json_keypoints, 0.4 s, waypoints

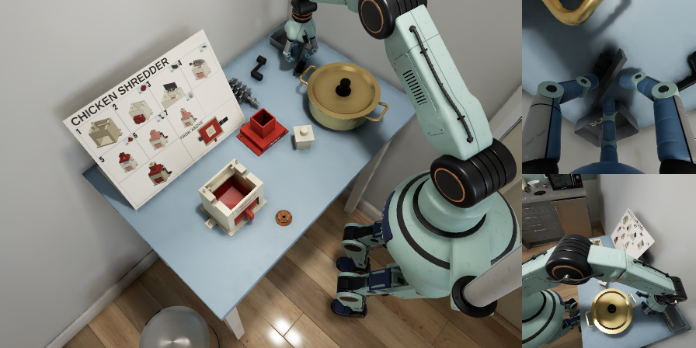R 406 -473 54, 0 0 -100, 99 -11 0, 31, tips 0 -24 146, 21 12 147, -21 12 146. Base. Camera 318 470 961, 11 -47 -88, -98 -21 0
{"arm": {"points": [406.1, -473.3, 173.8, 381.0, -470.4, 53.7, 432.0, -476.1, 53.9], "thumb": [0.0, -23.6, 146.4], "index": [20.5, 11.7, 146.5], "middle": [-20.6, 11.7, 146.4]}, "base": [0.0, 0.0, 0.000]}

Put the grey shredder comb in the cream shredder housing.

{"arm": {"points": [405.3, -473.2, 164.0, 380.5, -470.4, 43.9, 431.1, -476.0, 44.2], "thumb": [0.0, -23.7, 146.4], "index": [20.4, 11.7, 146.5], "middle": [-19.5, 11.4, 146.4]}, "base": [0.1, 0.1, 0.000]}
